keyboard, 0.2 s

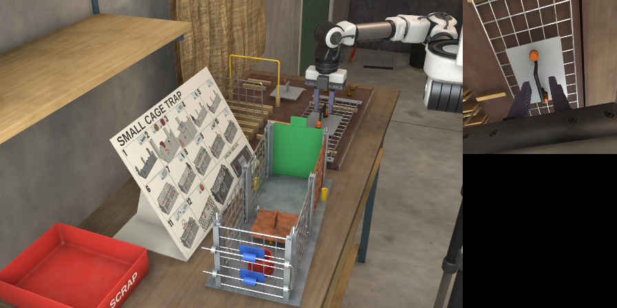R 262 654 1367, 0 100 0, 92 0 -39, 30. Base. Camera 732, -1 51 86, 100 2 0

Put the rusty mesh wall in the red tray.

> a1 r30 s4
